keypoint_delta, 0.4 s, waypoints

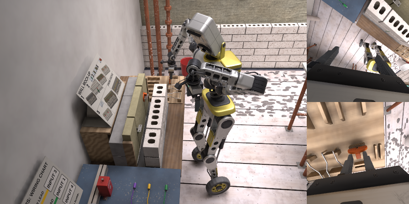R 46 1398 1893, -6 100 1, 11 -1 99, 30. L 128 912 1014, 0 100 0, -23 0 97, 110. Base. Camera 1470, -5 66 75, 100 8 0

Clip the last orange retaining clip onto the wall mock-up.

R501499500503499498503500498 L499499502500500500500500500 B500500500
